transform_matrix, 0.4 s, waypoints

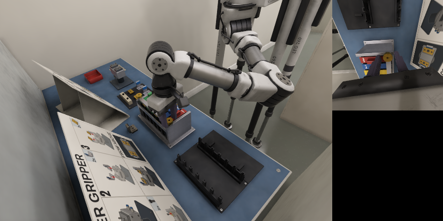R 729 103 132, 0 -1 -100, 99 15 0, 37. Base. Camera 940 423 535, -39 -62 -68, -77 62 -12
matrix: -0.152 0.988 -0.001 0.729 0.988 0.152 -0.008 0.103 -0.007 -0.002 -1.000 0.132; gripper: 0.037
base: 0.000 0.000 0.000

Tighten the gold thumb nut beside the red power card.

matrix: -0.618 0.786 -0.005 0.729 0.786 0.618 -0.003 0.103 0.001 -0.005 -1.000 0.132
